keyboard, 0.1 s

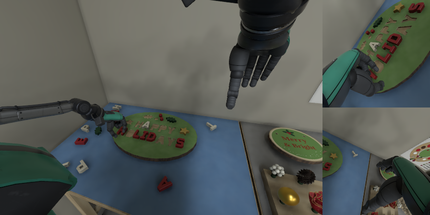R 157 141 271, 0 100 0, 55 0 84, 96, tips 15 -12 123, 21 106 124, 4 106 125, -13 107 122, -28 104 102. L -214 441 472, 0 100 1, -69 1 -72, 14, tips 15 -26 124, 15 -68 126, 6 -44 74, -10 -40 66, -22 -39 60. Base. Head 33 29. Camera 522, -2 55 84, 100 4 0

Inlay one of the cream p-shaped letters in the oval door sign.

L> a22 f2 s19
